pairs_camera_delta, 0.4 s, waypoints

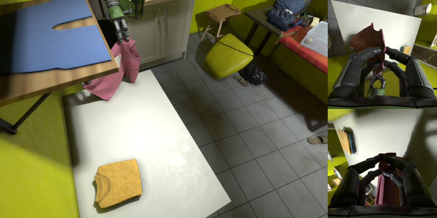R -419 -144 822, 24 90 37, -36 -27 89, 1, tips 18 -11 145, 18 6 142, -18 7 143, -18 -9 144. L -211 -367 808, 24 89 39, 37 29 -88, 0, tips 18 9 144, 18 -7 142, -18 -8 143, -18 9 143. Base. Camera 792, 2 -55 -84

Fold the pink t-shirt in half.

R: position x=+0 y=+1 z=+0 rotation rx=-0.5 ry=+0.3 rz=-0.3 grip=-1 thumb thumb_x=+0 thumb_y=+25 thumb_z=-15 index index_x=+0 index_y=-31 index_z=-21 middle middle_x=+0 middle_y=-32 middle_z=-21 ring ring_x=+0 ring_y=+36 ring_z=-25 | L: position x=+0 y=+0 z=+0 rotation rx=+0.2 ry=+0.0 rz=+0.1 grip=-1 thumb thumb_x=+0 thumb_y=-24 thumb_z=-14 index index_x=+0 index_y=+32 index_z=-21 middle middle_x=+0 middle_y=+32 middle_z=-20 ring ring_x=+0 ring_y=-32 ring_z=-21 | base forward=+0 left=+0 turn_left=+0.0
